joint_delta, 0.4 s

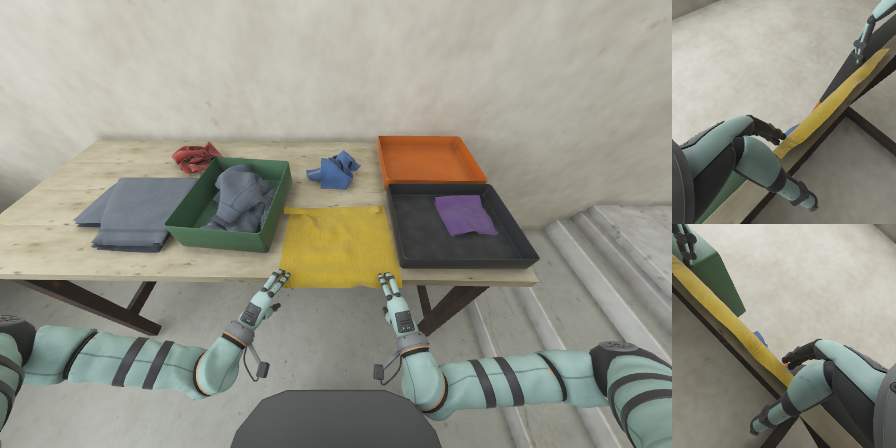R joints 36 50 -90 124 -32 -100 137, 390 -120 781, 76 13 -64, 63 11 77, 77, tips 13 -6 104, 18 84 106, 4 83 105. L joints 46 61 -99 123 -45 -83 145, 397 137 780, 70 -32 -64, -58 27 -77, 77, tips 13 6 104, 18 -83 106, 4 -84 105. Torso joints 200. Base. Head 0 40. Camera 167 0 1319, 64 0 -77, 0 -100 0

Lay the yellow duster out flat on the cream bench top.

R502503504509505500493501t500500500i500502500m499502500 L502505503512506502491501t500500500i500498499m500499500
